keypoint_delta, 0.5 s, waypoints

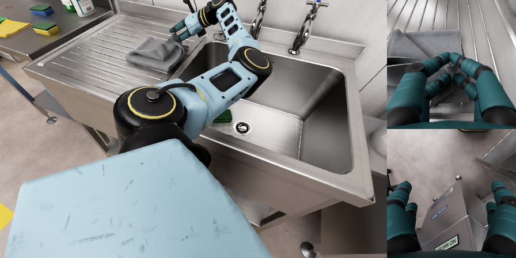R 426 268 -177, 0 100 0, -34 0 94, 112, tips 19 -66 131, 19 66 131, -19 66 131, -19 -66 131. L -72 334 730, -77 53 35, 42 0 91, 0, tips 19 3 132, 19 -7 132, -19 -7 130, -19 12 132. Camera 1301, 0 80 59, 100 0 0

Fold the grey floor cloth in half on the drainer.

R500500500t500500500i500500500m500500500r500500500 L504521506500500500500501500t500485492i500522487m500518490r500479489
